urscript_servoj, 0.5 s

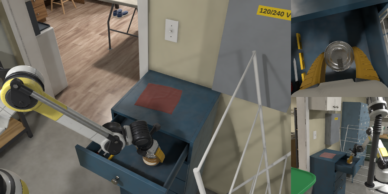R joints 2 49 141 17 75 -49, 702 53 41, 27 27 -93, 71 -71 0, 77. Torso joints 114. Camera 496 -631 982, 19 74 -64, 97 -26 -1
servoj([0.0278, 0.8617, 2.4558, 0.2884, 1.3089, -0.8530])
rq_move(79)
set_torso([0.114])

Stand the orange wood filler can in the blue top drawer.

servoj([0.0273, 0.9013, 2.4883, 0.2857, 1.3122, -0.8519])
rq_move(101)
